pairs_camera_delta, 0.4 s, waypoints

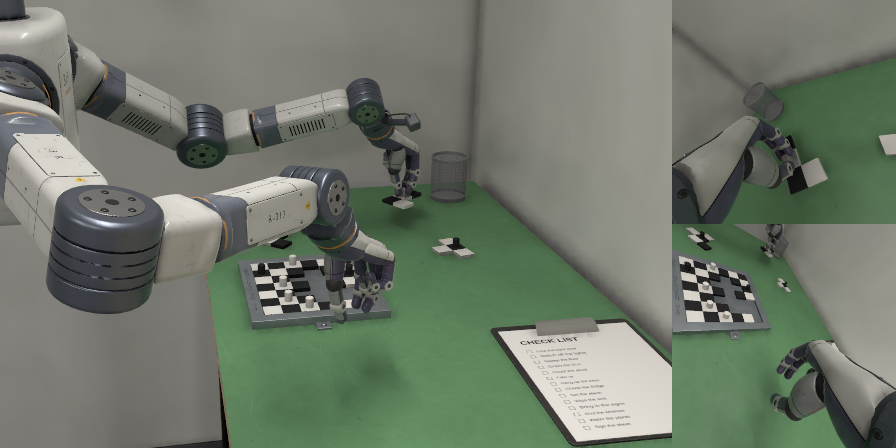R 22 115 1216, 0 94 35, 60 -28 75, 30, tips 15 24 124, 24 70 125, 6 69 125, -10 40 66, -21 39 60. L 135 -72 1804, 0 94 35, -66 26 -71, 6, tips 15 -37 124, 23 -59 125, 6 -58 125, -10 -42 57, -22 -41 52. Base. Camera 1432, 0 -94 -35

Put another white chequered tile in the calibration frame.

R: position x=+0 y=+0 z=+0 thumb thumb_x=+0 thumb_y=+0 thumb_z=+0 index index_x=+0 index_y=+0 index_z=+0 middle middle_x=+0 middle_y=+0 middle_z=+0 little little_x=+0 little_y=+0 little_z=+0 | L: position x=-22 y=+27 z=-82 rotation rx=-0.1 ry=+26.8 rz=+9.6 grip=-6 thumb thumb_x=+1 thumb_y=-5 thumb_z=-2 index index_x=+0 index_y=+2 index_z=-1 middle middle_x=+0 middle_y=+3 middle_z=-1 ring ring_x=+0 ring_y=+0 ring_z=+0 little little_x=+0 little_y=+0 little_z=+0
